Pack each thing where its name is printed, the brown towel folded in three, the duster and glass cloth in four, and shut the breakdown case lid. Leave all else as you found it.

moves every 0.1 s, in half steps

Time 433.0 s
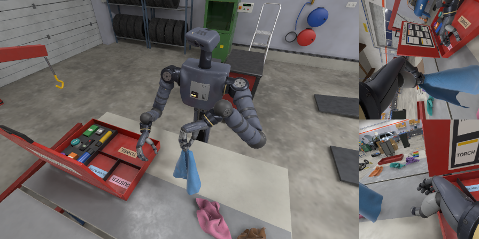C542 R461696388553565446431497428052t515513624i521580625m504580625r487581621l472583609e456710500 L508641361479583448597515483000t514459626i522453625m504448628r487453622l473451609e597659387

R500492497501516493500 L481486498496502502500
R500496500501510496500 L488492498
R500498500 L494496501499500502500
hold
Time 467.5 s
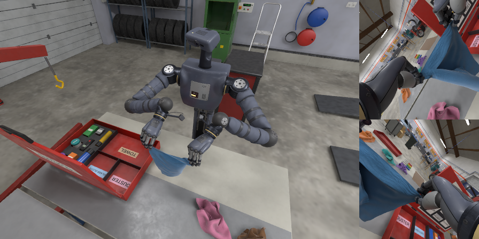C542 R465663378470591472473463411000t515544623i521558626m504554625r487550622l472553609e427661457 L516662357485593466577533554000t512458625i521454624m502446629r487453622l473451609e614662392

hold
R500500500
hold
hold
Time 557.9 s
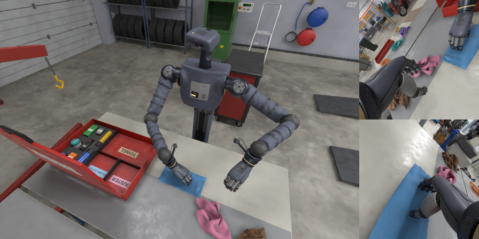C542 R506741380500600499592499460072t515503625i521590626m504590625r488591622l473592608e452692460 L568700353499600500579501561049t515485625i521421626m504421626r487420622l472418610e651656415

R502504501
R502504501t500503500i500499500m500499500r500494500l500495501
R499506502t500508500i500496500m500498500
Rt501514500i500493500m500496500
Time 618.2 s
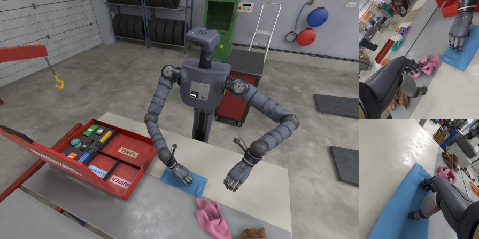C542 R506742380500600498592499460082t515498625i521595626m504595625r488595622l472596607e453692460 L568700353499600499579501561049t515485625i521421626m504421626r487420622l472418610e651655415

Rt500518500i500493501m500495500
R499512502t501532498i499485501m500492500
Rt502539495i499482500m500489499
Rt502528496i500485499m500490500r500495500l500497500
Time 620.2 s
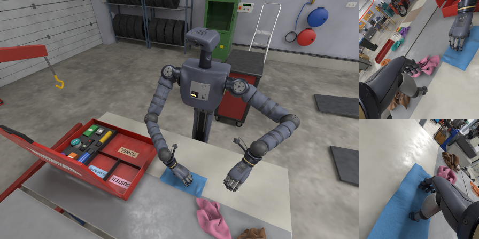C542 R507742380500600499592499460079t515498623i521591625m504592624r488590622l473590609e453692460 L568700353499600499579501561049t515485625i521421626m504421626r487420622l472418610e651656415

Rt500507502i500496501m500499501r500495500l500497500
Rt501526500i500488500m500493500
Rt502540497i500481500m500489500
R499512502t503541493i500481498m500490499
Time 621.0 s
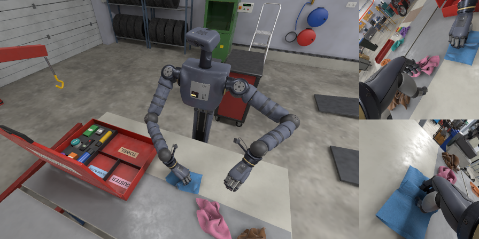C542 R507742380501600498592499460011t517542619i521565623m504571624r488573622l473573610e453692460 L568700353499600500579501561049t515485625i521421626m504421626r487420622l472418610e651656415

Rt498473506i500514502m500510502r500508500l500509500
Rt498472504i500517502m500511502r500510500
Rt499475502i500516501m500510501l500506499
Rt500479500i500511500m500506500
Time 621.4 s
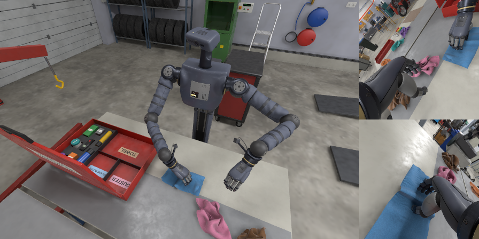C542 R507742380500600498592499460052t515515624i521582625m504582625r488583622l472583609e453692460 L568700354499600499579501561049t515485625i521421626m504421626r487420622l472418610e651655415

Rt500484500m500504500
Rt500488500l500501500
Rt501504501i500498501m500500501r500496500l500497500
Rt501524499i500489500m500495500
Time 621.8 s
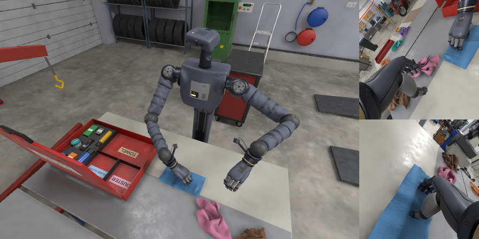C542 R507742380500600498592499460066t515504624i521585625m504584625r488582622l472584609e453692460 L568700354499600499579501561049t515485625i521421626m504421626r487420622l472418610e651655415

Rt503539494i500482498m500491499
Rt503540490i500481497m500490498
Rt503527492i500484497m500488498r500493500l500493500
Rt500506499i500490499m500491500r500489500l500489500
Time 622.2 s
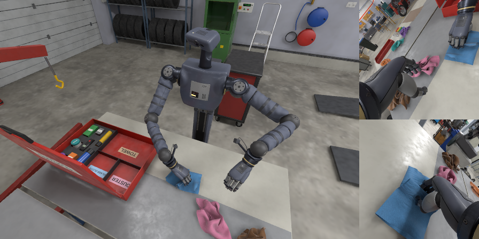C542 R507742380501600499592499460008t517545617i521566623m504571623r488575622l472577609e453692460 L568700353499600500579501561049t515485625i521421626m504421626r487420622l472418610e651656415

Rt499493505i500496501m500495501r500489499l500489500
Rt499491504i500498501m500497501r500492499l500492500
Rt499491504r500494500l500494500
Ri500500501r500495500
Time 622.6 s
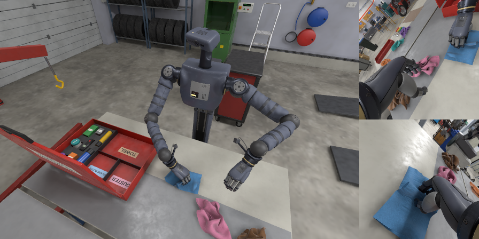C542 R507742380501600498592499460013t516537622i521564624m504567624r488565622l472566609e453692460 L568700353499600499579501561049t515485625i521421626m504421626r487420622l472418610e651655415

Rt499494502i500501501m500499501l501497500
Rr500498500
Rt500495502r500498500l500498500
Rt500495501
hold
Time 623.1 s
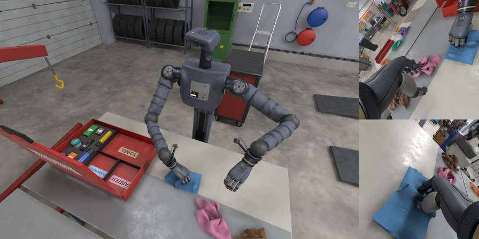C542 R507742380501600498592499460015t516535623i521564625m504566625r488561622l472564609e453692460 L568700353499600499579501561049t515485625i521421626m504421626r487420622l472418610e651655415

Rm500499500l500499500
Rt500496501
hold
Ri500502501
hold
Rt500503500i500498500m500498500
R495510503t501510497i500495498m500496499
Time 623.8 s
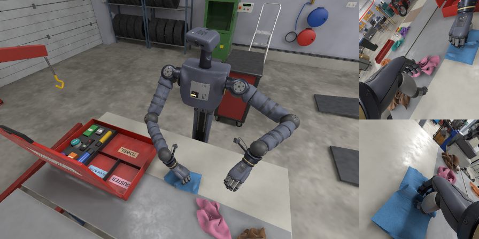C542 R507742380501600498592499460017t515533623i521563625m504566625r488561621l472562609e453692460 L568700354499600499579501561049t515485625i521421626m504421626r487420622l472418610e651655415

R496508502t501515496i500492498m500495499
Rm500496499r500499500l500499500
Rt501511496i500493498m500497499
Rt501511496i500492498m500496499r500498500l500498500
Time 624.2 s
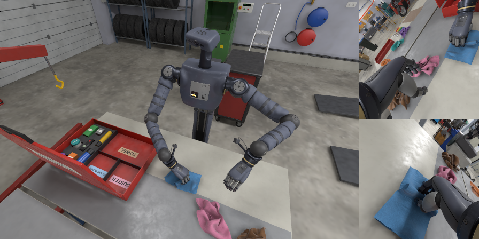C542 R506742380500600499592499460005t516541621i521560624m504561624r488560622l472562609e453692460 L567700353499600499579501561049t515485625i521421626m504421626r487420622l472418610e651656415

Rt501511496r500498500
hold
Rt502511496i499492498m500497500r500498500l500499500
Rt502512496l500498500
R499508502i500491497m500497499r500498500
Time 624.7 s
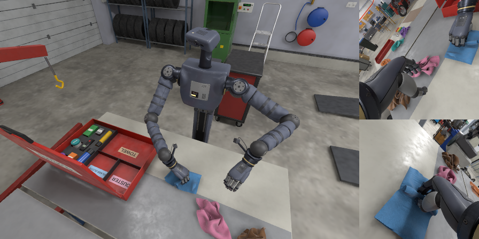C542 R506742380500600499592499460003t515541621i521559624m504559624r488558622l472560609e453692460 L567700353499600499579501561049t515485625i521421626m504421626r487420622l472418610e651655415

Rt502513495i500491497m500496499
Ri500490497r500498500l500499500
hold
Rl500499500
Rt502514495m500496499
Rr500499500l501499500
R499506502i499490497
R499502502m500495498r500498500l500499500
R500498500t502514494l500499500
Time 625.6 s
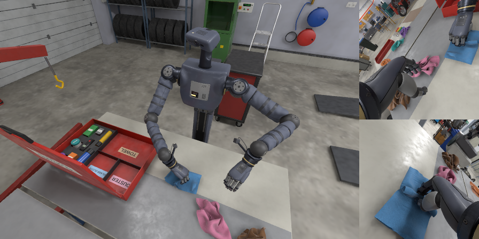C542 R506742380500600499592499460001t516542622i521558625m504558625r488555622l473557609e453692460 L568700353499600500579501561049t515485625i521421626m504421626r487420622l472418610e651656415

R502492501t502515494i499490496l500499500
R502484501m501495498l500499500
R499478502
R497472500
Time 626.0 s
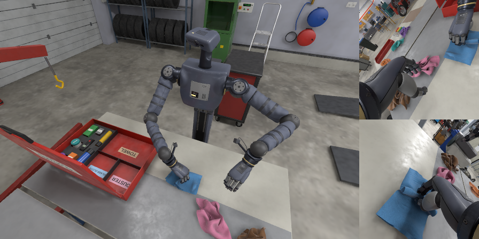C542 R506739380500600499592499460001t516542622i520558625m504558625r488554622l472556609e452691460 L568700353499600500579501561049t515485625i521421626m504421626r487420622l472418610e651656415

R498470499
R500470500
R500468500
R500472500
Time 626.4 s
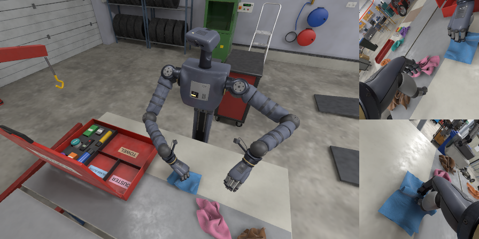C542 R506732380500600499592499460001t516542622i520558625m505558625r488554622l472555609e450690459 L568700353499600500579501561049t515485625i521421626m504421626r487420622l472418610e651655415

R500480500
R500490500
hold
hold
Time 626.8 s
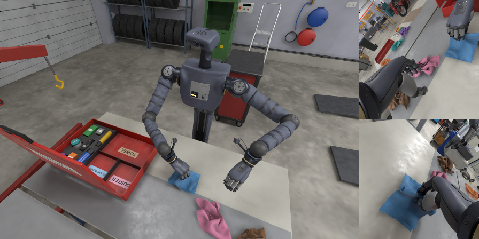C542 R506729380500600499592499460001t516542622i520558625m505558625r488554622l472555609e450689458 L568700353499600500579501561049t515485625i521421626m504421626r487420622l472418610e651655415

hold
hold
R499496502
R499490502
R500480500
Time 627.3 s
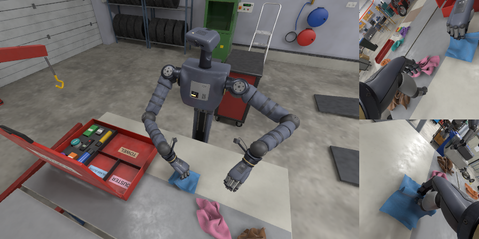C542 R506728380500600499592499460001t516542622i520558625m505558625r488554622l472555609e450688458 L568700353499600500579501561049t515485625i521421626m504421626r487420622l472418610e651655415

R500470500
R500460500
R500456500
R498454499
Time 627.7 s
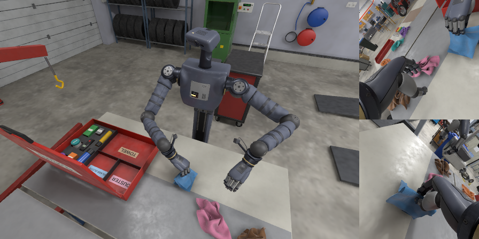C542 R506720380500600499592499460001t516542622i520558625m505558625r488554622l472555609e448686457 L568700353499600500579501561049t515485625i521421626m504421626r487420622l472418610e651655415

R498454499
R496452499500502500500
R492452501500504500500
R486452501501506498500
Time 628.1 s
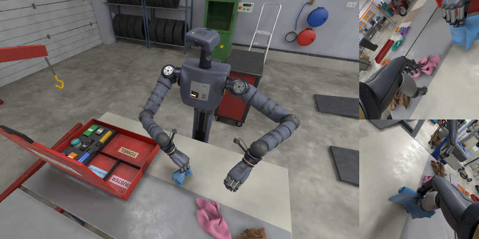C542 R505708380500600499591499458001t516542622i520558625m505558625r488554622l472555609e446683455 L568700353499600500579501561049t515485625i521421626m504421626r487420622l472418610e651656415

R480454502503508500500
R477454502502508501500
R476452501500510500500
R476452501500510500500
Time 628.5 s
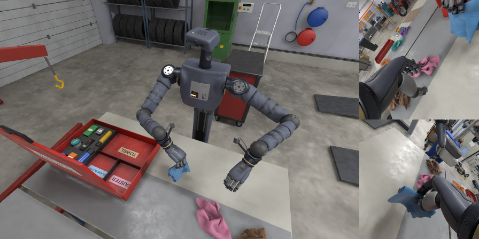C542 R501700380500600499588499453001t516542622i520558625m505558625r488554622l472555609e443679454 L568700353499600500579501561049t515485625i521421626m504421626r487420622l472418610e651656415

R476454501502510501500
R480460502502508501500
R483466502500506500500
R486476501500506500500t502515494
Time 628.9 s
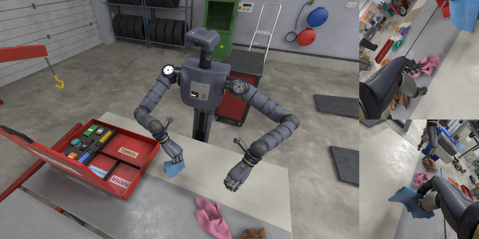C542 R496690380500600500585500447001t515542622i520558625m505558625r488554622l472555609e440675453 L568700353499600500579501561049t515485625i521421626m504421626r487420622l472418610e651656415

R492486501
R497492500i500489496
Rm500494498r500499500
R500500500
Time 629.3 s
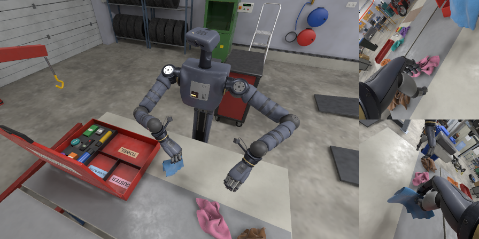C542 R495689381500600500584500446001t516542623i521558625m505558625r488553622l472555609e439674453 L568700353499600500579501561049t515485625i521421626m504421626r487420622l472418610e651655415

hold
Rl500499500
hold
hold
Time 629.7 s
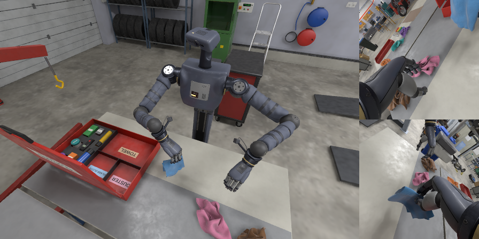C542 R495689381500600500584500446001t516542623i521558625m504558625r488553622l472554609e439674453 L567700353499600500579501561049t515485625i521421626m504421626r487420622l472418610e651655415

hold
hold
hold
hold
